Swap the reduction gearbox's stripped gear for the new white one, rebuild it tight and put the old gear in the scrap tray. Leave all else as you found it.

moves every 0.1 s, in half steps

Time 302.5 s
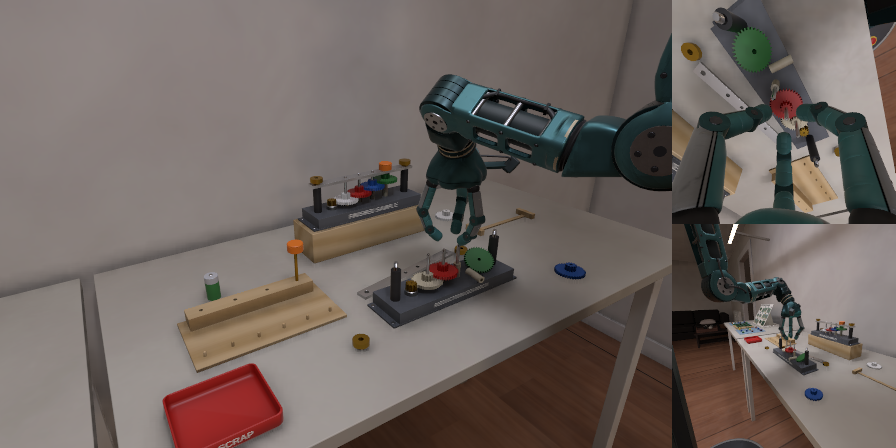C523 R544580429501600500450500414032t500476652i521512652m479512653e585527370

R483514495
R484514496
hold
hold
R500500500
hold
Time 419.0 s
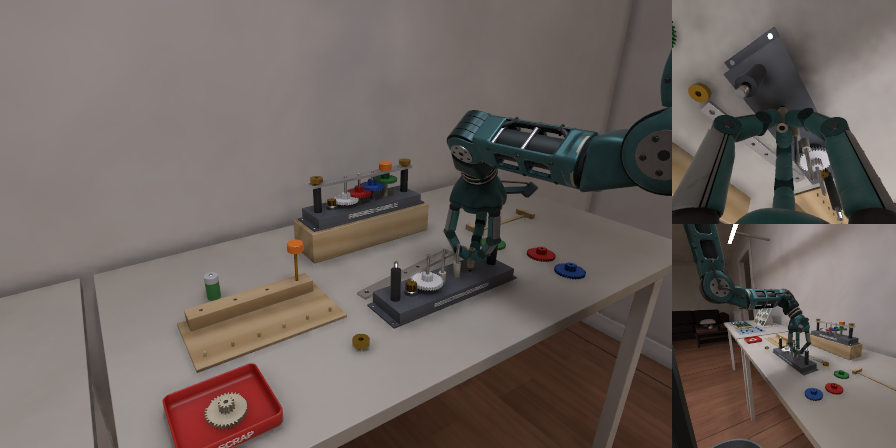C523 R557594437501600500449500414007t500487652i509505652m489506652e588529369

R500500500i491492494m509492495
Ri491492493m509492494
Ri491492494m509492494
R500502500i491492494m509492494
R502504501i491492494m509492494
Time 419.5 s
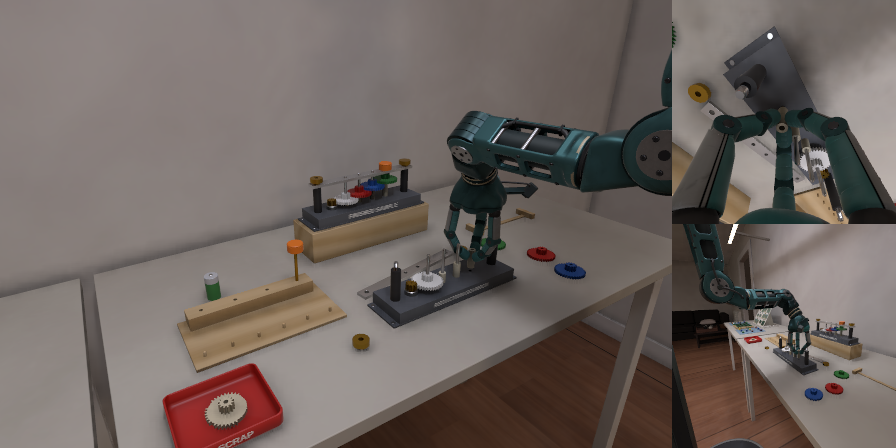C523 R558594437500600500449501414007t500487652i509505652m489506652e588529369

R502506501i491492494m509492494
R502506501i491492494m509492494
R502504501i491492494m509492494
R500502500i491492494m509492494
R500502500i491492494m508492494
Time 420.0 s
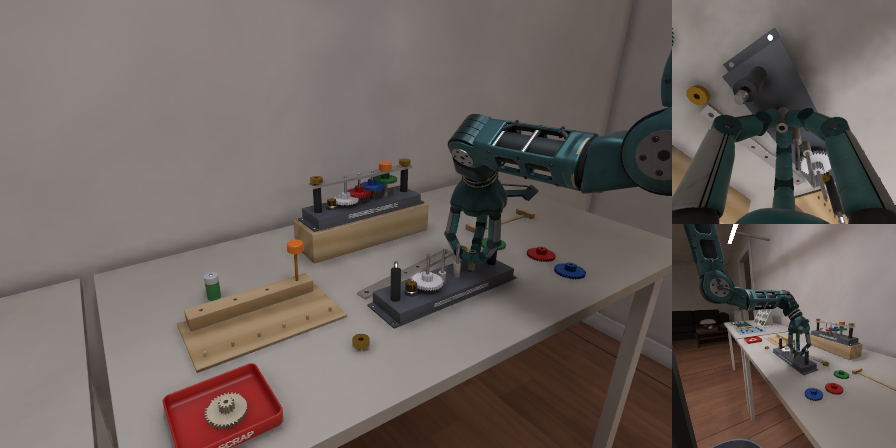C523 R558595437500600500449501414007t500487652i509505652m489506652e588529369

R500504500i491492494m508492494
Ri491492494m508492494
R500502500i491492494m508492494
Ri491492494m508492495
Rt500510495i491492494m508492495
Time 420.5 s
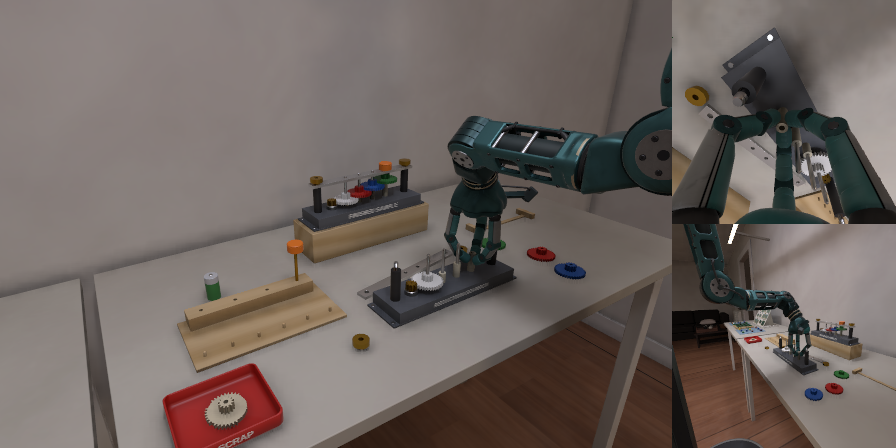C523 R558596437500600500449501414007t500487652i509505652m489506651e588529369

Ri492492494m508492495
Ri492492494m508492495
Rt500508496i493493495m507493496
Rt500507497i495494497m505494497
Rt500506497i496495497m504495497
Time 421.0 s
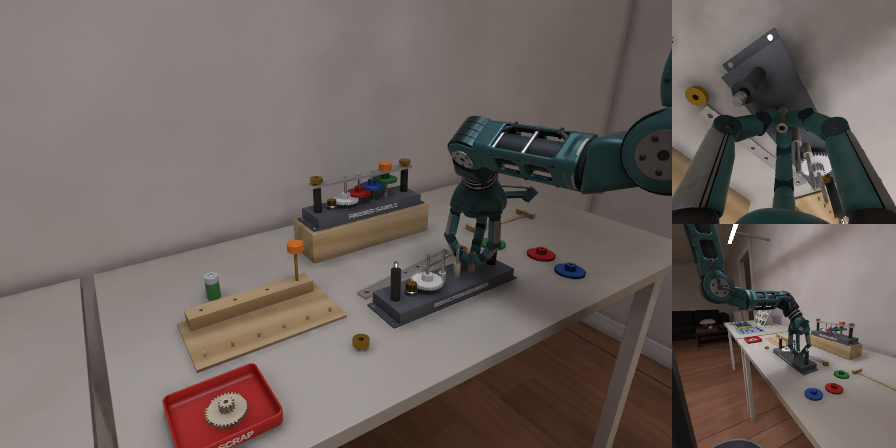C523 R558596437500600500449501414008t500487652i509505652m489506652e588529369

Rt500505498i497495498m503495498
Rt500504498i498496498m502496498
Ri498496498m502496498
Ri498496498m502496498
Rt500503499i498497499m501497499
Rt500501500i499499500m501499500
Rt500499500i501500500m499500500
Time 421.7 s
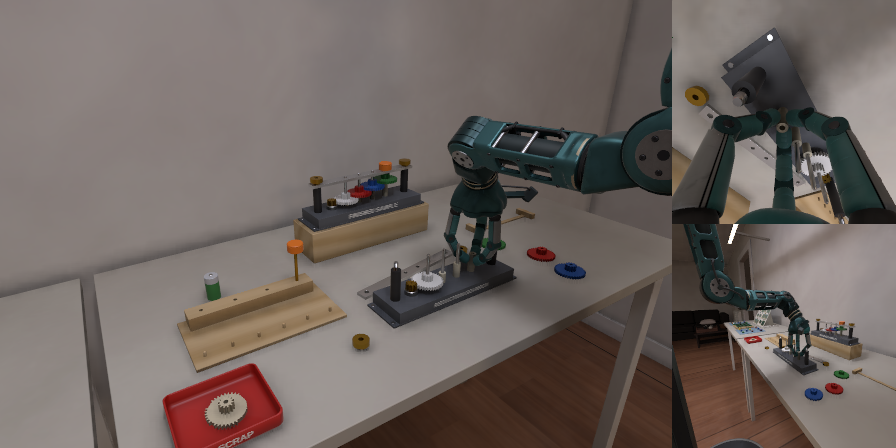C523 R558596437500600500449501414009t500486652i510506652m488507652e588529369

Rt500499500
Rt500498500i502501500m498501500
Rt500498500i502501500m498501500
Rt500495500i506504500m495503500
Rm496502500
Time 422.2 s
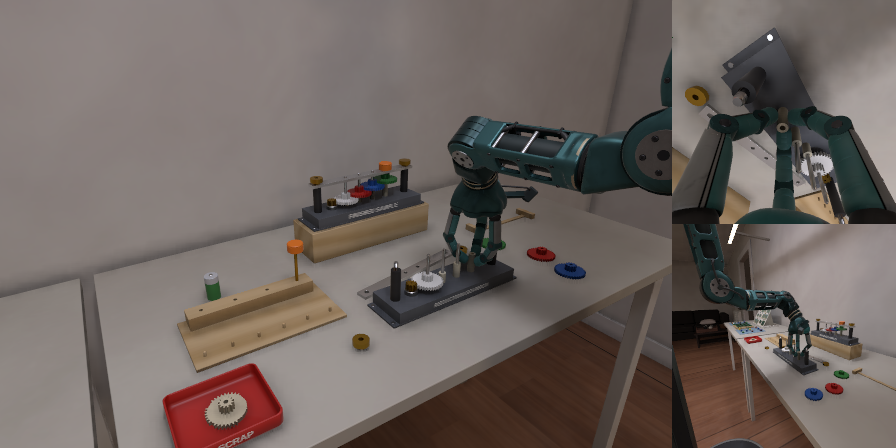C523 R558596437500600500449501414016t500483652i513507652m485508652e588529369

Ri505503500
hold
hold
hold
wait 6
R500494500
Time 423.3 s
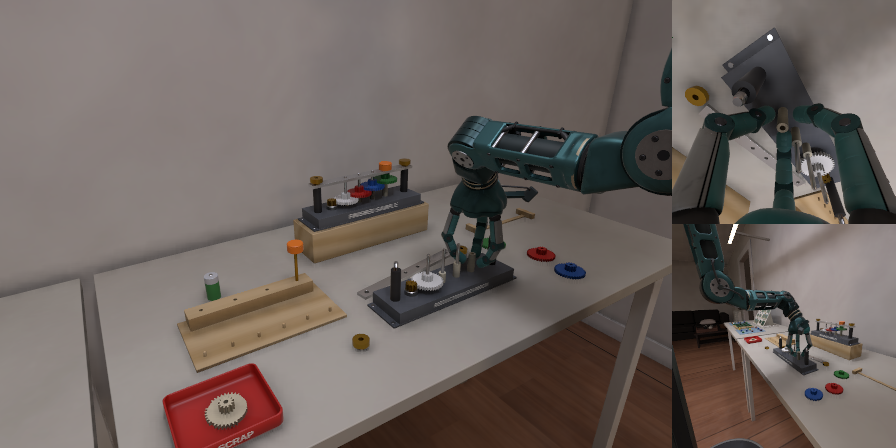C523 R558596437500600500449501414024t500480652i518510652m483510652e588529369

R498486499
R498482499
R500484500
R500484500
R500486500
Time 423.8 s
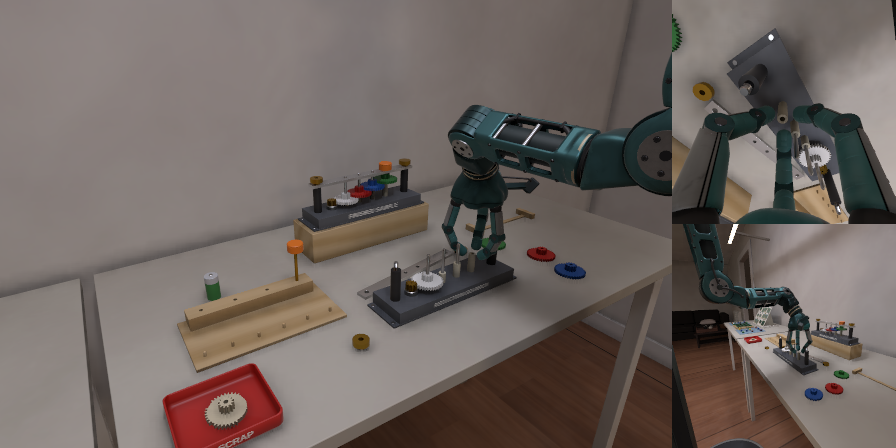C523 R558591437500600501449501414024t500480652i518510652m483510652e588529369

R498490499
hold
R500500500
hold
R500496500
R500480500
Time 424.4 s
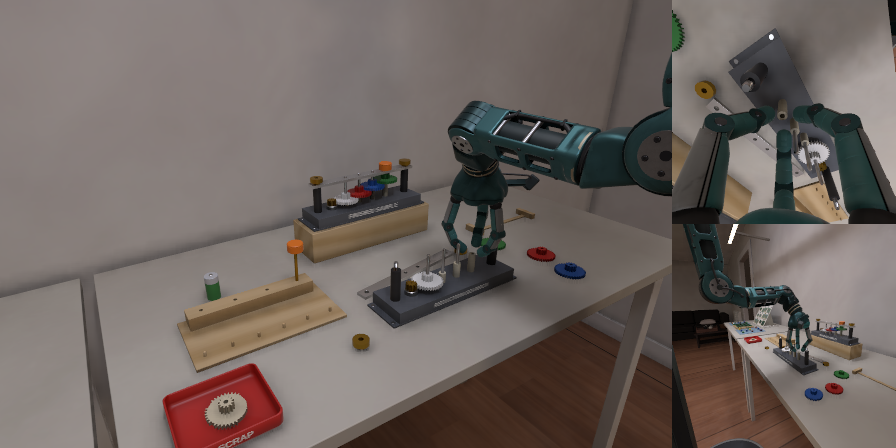C523 R558590437500600500449501414024t500480652i518510652m483510652e588529369

R502464501t500499500i501501500m499501500
R507456503
R516458509t500498500i502501500m498501500
R533466519t500498500
R548476529m498501500
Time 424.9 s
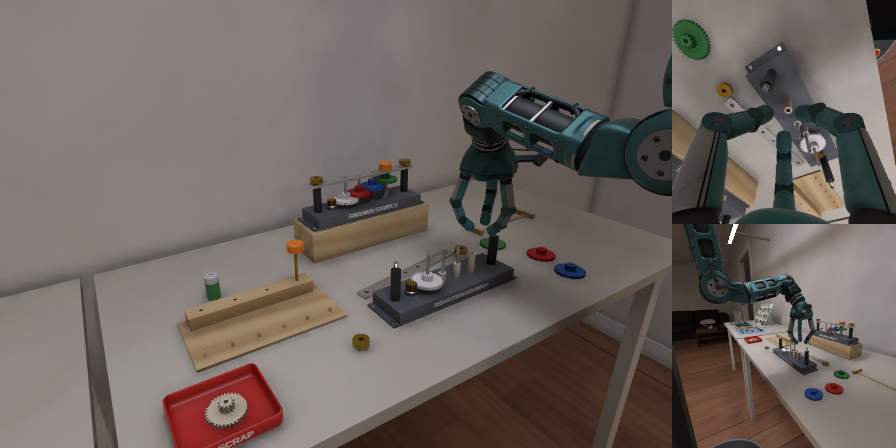C523 R563579440500600500449500414028t500477652i520511652m481511652e589529369

R562488537499500502500
R570498541
R574506540
R576512541
R576518541501500498500
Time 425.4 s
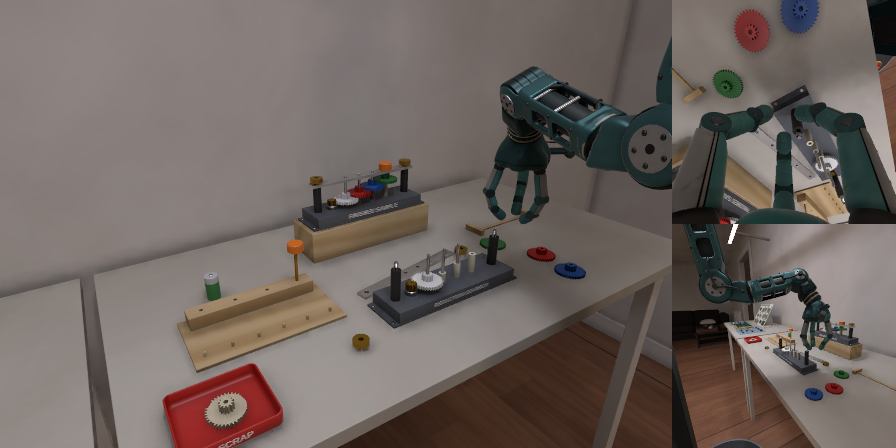C523 R582580451499600500449499414030t500477652i520511652m480512652e590528371

R576524541
R573532538
R568540533
R552548526
R537552520
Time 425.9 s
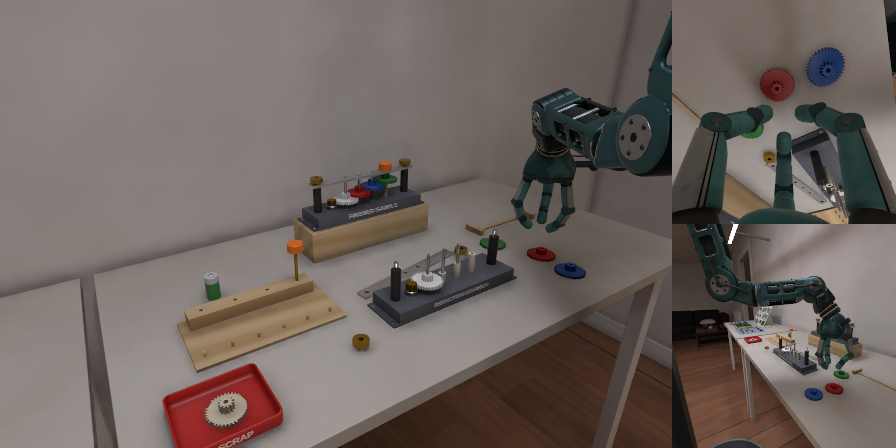C523 R599591460499600499449499414030t500477652i520511652m480512652e592528378

R527548514
R520542509
R511524505
R504508502
hold
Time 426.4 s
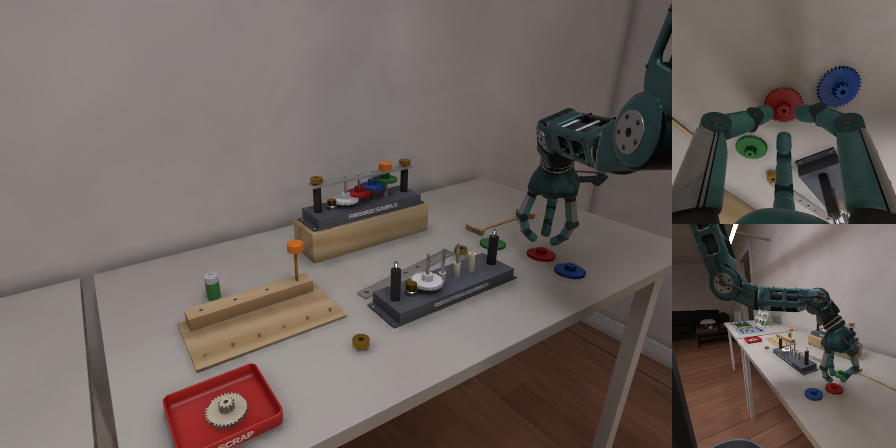C523 R603598462500600500449500414030t500477652i520511652m480512652e593527382

hold
R498508499
R500516500
R500520500
R501520503
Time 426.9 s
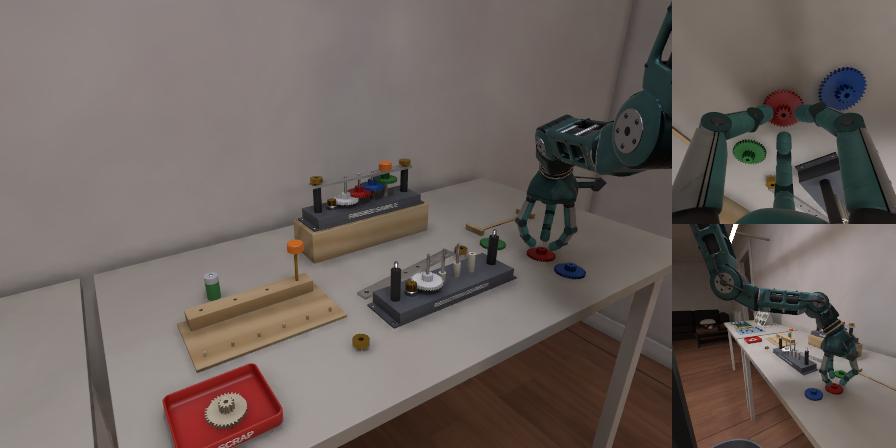C523 R603601462500600500449500414030t500477652i520511652m480512652e593527382

R502518501
R500514500
R500510500
R500510500
hold
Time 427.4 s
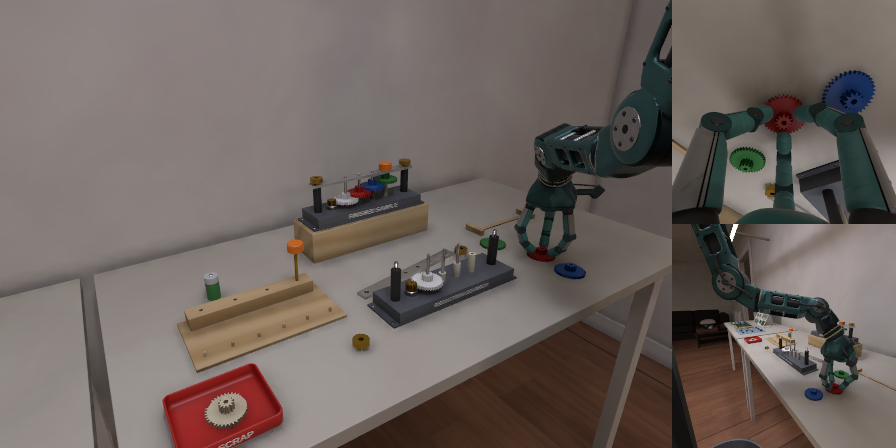C523 R603605462500600500449500414030t500477652i520511652m480512652e593526384

hold
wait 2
Rt500503500i498499500m502499500
Rt500505500i496498500m504498500
Rt500505500
Rt500505500i496498500m504498500
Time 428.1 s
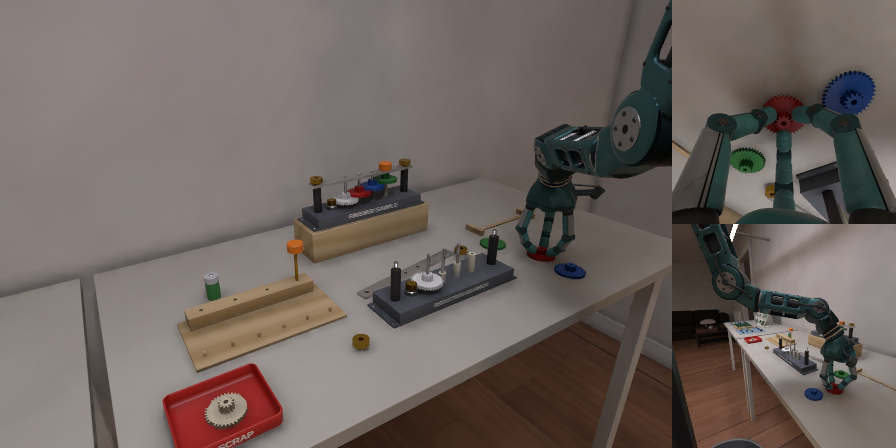C523 R603605462500600500449500414021t500482652i517510652m483510652e593526384

Rt500505500i496498500m504498500
Rt500505500i496498500m504498500
Rt500505500i496498500m504498500
Rt500501500i496497500m499500500
Rt500504498i495497497m505497497
Rt500510494i488493492m513493492
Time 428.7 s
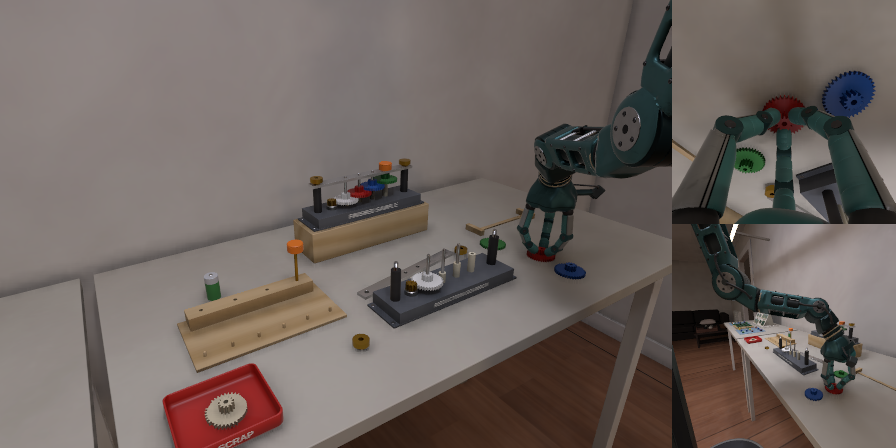C523 R603605462500600500449500414013t500486653i513507653m485508652e593526384

Rt500512493i486492491m515491491
Rt500511494
Rt500510495i488493493
hold
hold
hold
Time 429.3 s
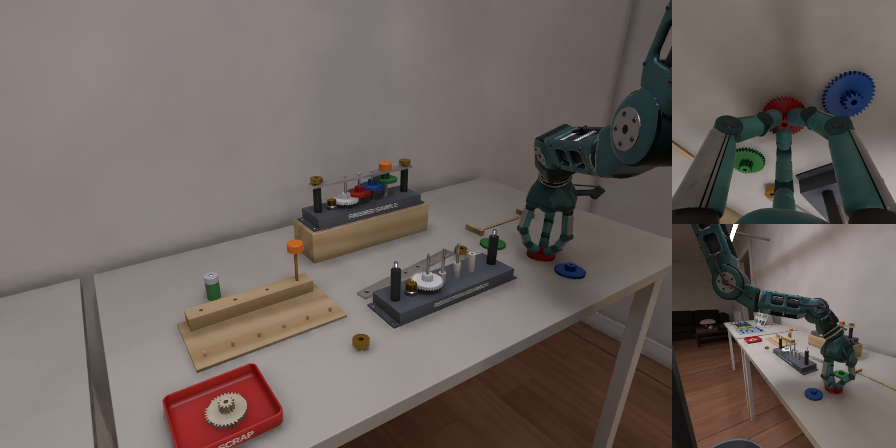C523 R603605462500600500449500414011t500488652i511507652m486508652e593526384

R500490500i487493492m515491491
R500478500t500511494i486493492m516491491
R498468499i486493492m516490491
R496460498i486492492
R492452494t500512494i485492491m517490490
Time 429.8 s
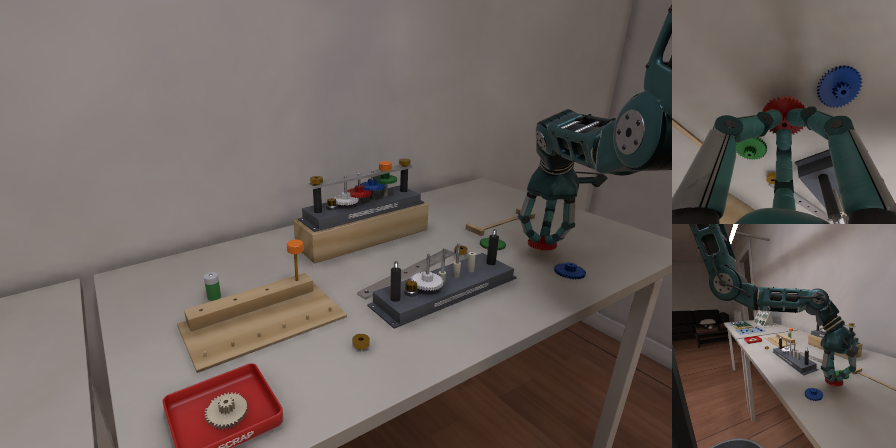C523 R603597461500600500449500414010t500488652i511506651m486508652e593527382

R484448491i485492491
R473442486t500513493i484492490m518489489
R463440480t500514492i482491489m520488488
R451442473i482491489
R440448468i482491489
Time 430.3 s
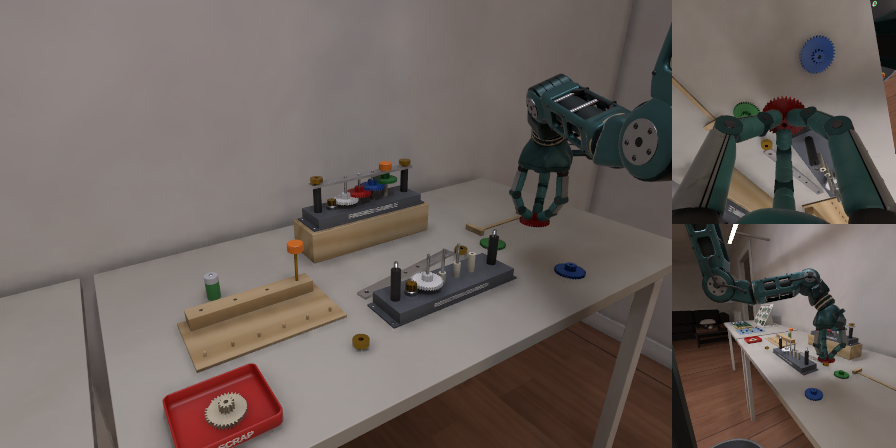C523 R593582456500600501449501414010t500488651i511506651m487508652e591528376

R429460463i482491489
R423474461i482491489
R420486459i482491489m520488487
R416494458i482491489m520488487
R416500458i482492489m520488487
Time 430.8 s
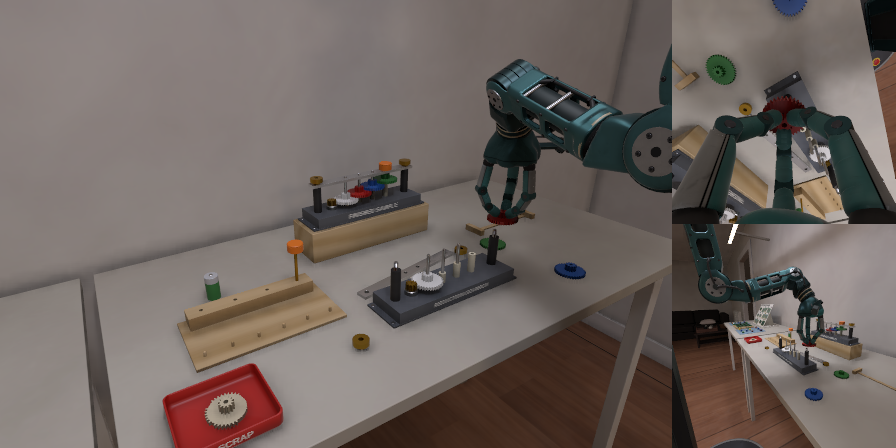C523 R571576445500600501449501414010t500488651i511506651m487508652e590529370

R417500456i482492489m520488487
R418502457i482492489m520488487
R420502457i482492489m520487487
R427504462i482492489m520487487
R434506466i482492489m520487487
